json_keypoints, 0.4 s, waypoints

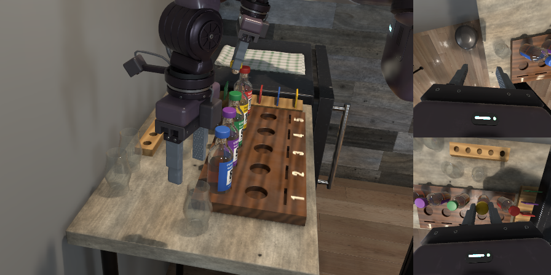R 461 -107 1068, 23 4 -97, 17 -99 0, 28. L 473 353 1057, 0 0 -100, -27 -96 0, 66. Base. Camera 351 894 1414, 15 -86 -49, -98 -19 4
{"right": {"points": [433.2, -111.7, 1185.2, 456.5, -83.4, 1068.4, 464.6, -131.2, 1068.5]}, "left": {"points": [473.1, 353.3, 1177.1, 461.9, 311.7, 1057.2, 484.7, 394.1, 1057.0]}, "base": [0.0, 0.0, 0.000]}

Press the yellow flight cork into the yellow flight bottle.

{"right": {"points": [417.1, -115.7, 1166.7, 442.0, -101.4, 1049.7, 445.4, -121.5, 1049.8]}, "left": {"points": [473.3, 353.4, 1176.4, 462.1, 311.8, 1056.5, 485.0, 394.3, 1056.3]}}
